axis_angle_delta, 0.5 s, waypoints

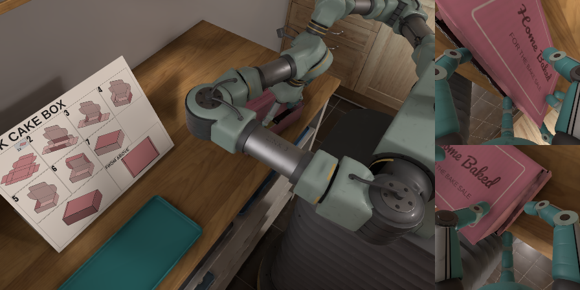R 422 -175 973, 9 49 -86, -15 -85 -50, 56, tips 0 -37 147, 31 18 147, -31 18 146. L 409 -41 978, 36 -8 -93, 91 -20 37, 109, tips 0 62 147, 53 -32 147, -54 -31 147. Base. Camera 103 619 1686, 37 -50 -78, -79 -61 1

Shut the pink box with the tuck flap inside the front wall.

right position: 0.0 0.0 -0.1; rotation: -0.89 0.19 0.42 0.2; gripper: 5.5; thumb: 0.0 0.0 0.0; index: 0.0 0.0 0.0; middle: -0.1 0.0 0.0
left position: 0.2 0.0 -0.3; rotation: -0.52 -0.76 -0.38 0.3; gripper: 10.7; thumb: 0.0 0.0 0.0; index: -0.1 0.2 0.0; middle: 0.0 0.0 0.1
base: 0.1 0.0 0.0
